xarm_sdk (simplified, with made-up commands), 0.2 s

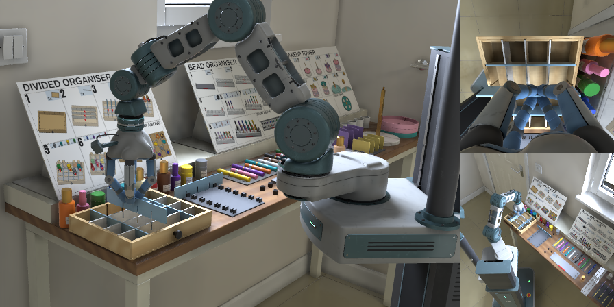R 559 -99 87, -1 1 -100, -2 -100 -1, 6, tips 0 -13 157, 12 0 158, 0 12 157, -12 0 157. Base. Camera 512 1222 589, -13 -95 -29, -99 12 5
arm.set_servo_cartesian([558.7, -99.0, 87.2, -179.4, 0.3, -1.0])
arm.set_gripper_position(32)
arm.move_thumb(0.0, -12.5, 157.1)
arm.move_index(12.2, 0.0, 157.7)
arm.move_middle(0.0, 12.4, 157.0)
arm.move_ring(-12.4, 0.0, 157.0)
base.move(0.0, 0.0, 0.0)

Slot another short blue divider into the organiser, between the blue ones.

arm.set_servo_cartesian([557.7, -98.2, 85.2, -178.4, 1.4, -0.5])
arm.set_gripper_position(0)
arm.move_thumb(0.0, -8.1, 154.9)
arm.move_index(3.0, 1.0, 153.3)
arm.move_middle(0.0, 4.1, 152.8)
arm.move_ring(-4.2, 1.0, 153.0)
